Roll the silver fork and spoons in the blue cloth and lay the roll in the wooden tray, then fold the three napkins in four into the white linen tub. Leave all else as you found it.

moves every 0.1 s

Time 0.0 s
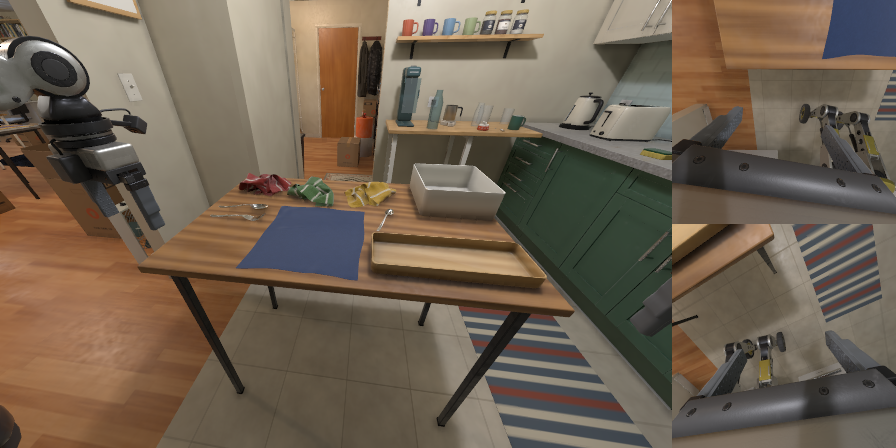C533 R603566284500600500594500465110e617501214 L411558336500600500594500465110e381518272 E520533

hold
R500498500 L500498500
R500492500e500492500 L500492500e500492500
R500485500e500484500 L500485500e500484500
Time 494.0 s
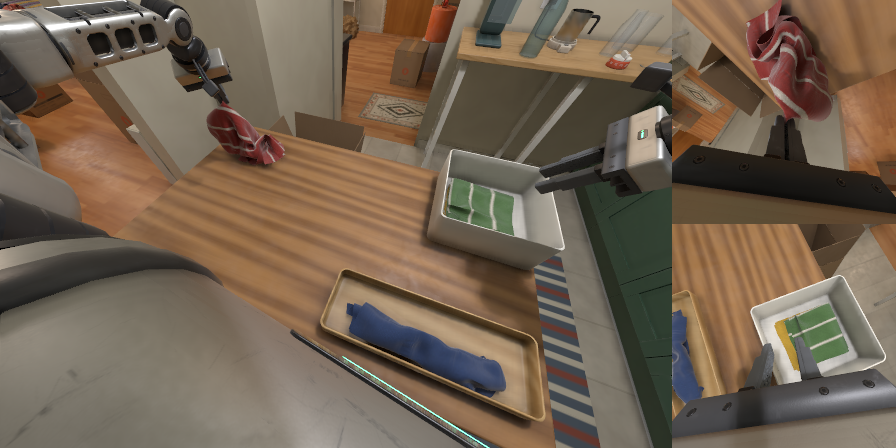C554 R589574322461583540555486582030e621541230 L424580410498587548405513473002e402528315 E529554

R481500495508504510500 L515470486497496496500
R480500495509504510503 L517469485497496496500
R479500496509504510500 L518469484497496496500
R479500496508504510500 L519469484498496497500
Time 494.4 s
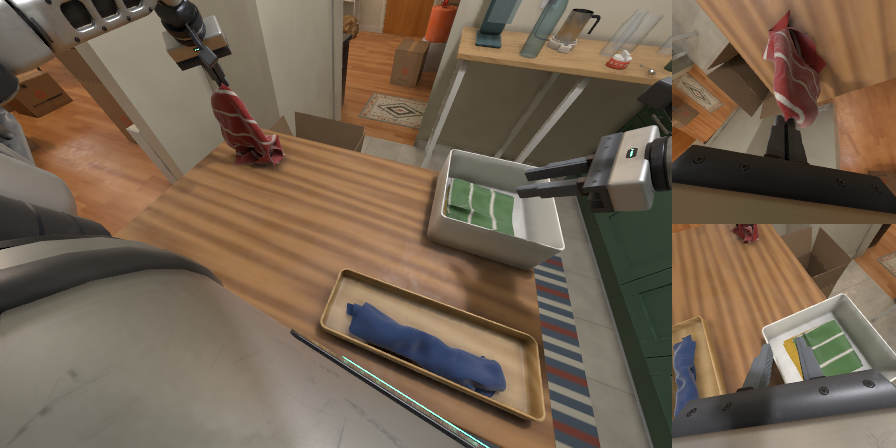C554 R581574320452570553562485577033e622546222 L431567404501589545407517466002e401526314 E529554

R479500496508504510500 L519469484498496497500e500491499
R479501495509504510505 L520470483497496496500e502490501
R479501495509503510500 L522470482497496496500e503490501
R479501495508503510500 L522472481497495496500e504491502
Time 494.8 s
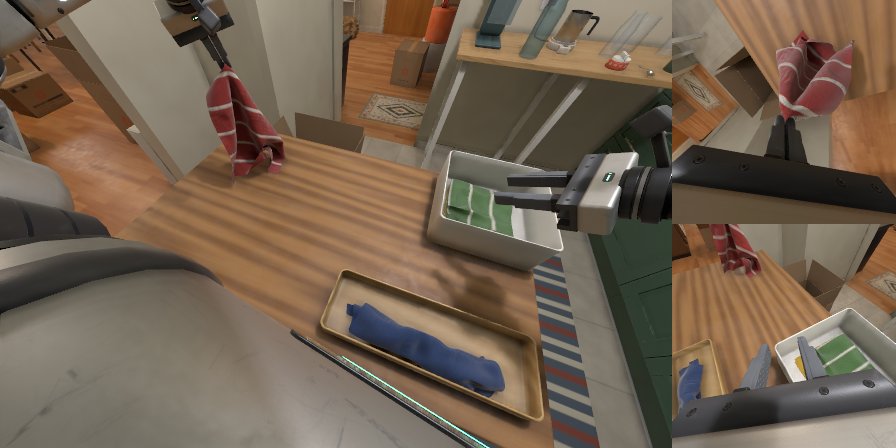C554 R572575318446555564569485571038e622551215 L440554396503591542411521460002e402523314 E529554

R479500496508504510500 L522472482497496496500
R479500496508504510504 L522474482497496496500
R479501496509504510500 L522475481498496496500
R479501496508504509500 L522477480498496496500
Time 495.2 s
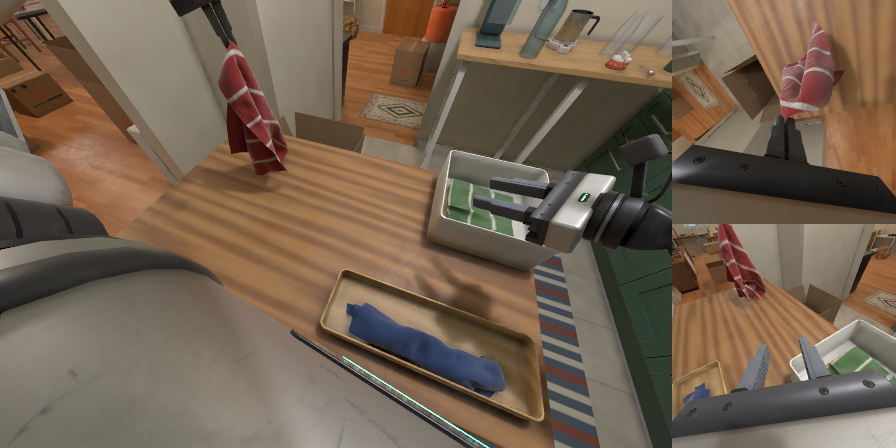C554 R562575317444539573575487565042e621555210 L449543388505592539415525454002e403519315 E529554

R480501496506504507500 L521478480498496496500
R480502496505504506500 L521479481498497497500
R480503496504504505500 L522480480497498497500
R480503496504504505500 L523480479498498497500
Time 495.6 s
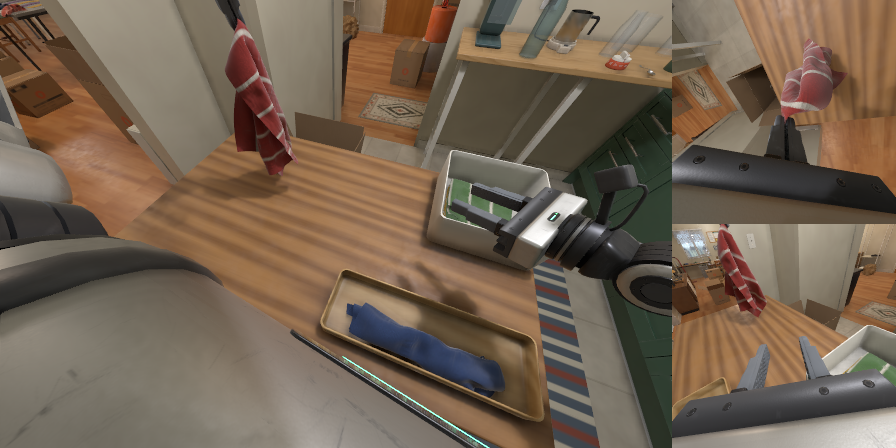C554 R554575315445527579580489559042e619560209 L459534379508593536419527449002e406515316 E529554

R480503497504504505500 L523481479498497497500e508486502
R480504497504505504500 L524481478498497497500
R481504497504505504500 L524481477498497497500
R482504497504505504500 L524483477498498497500
